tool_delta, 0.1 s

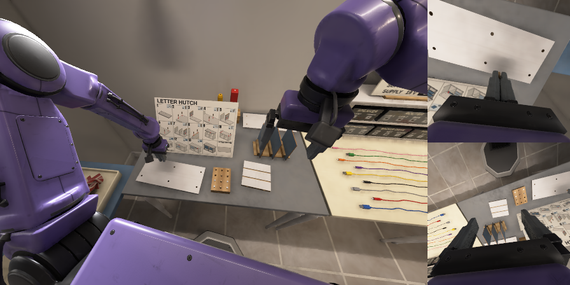R 164 258 189, 0 100 0, -97 0 24, 94. L -248 591 365, 1 100 0, -99 1 10, 6. Base. Head 14 52. Camera 689, 0 79 61, 100 0 0

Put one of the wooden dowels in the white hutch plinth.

R500500500500500500500 L494550501499500500494
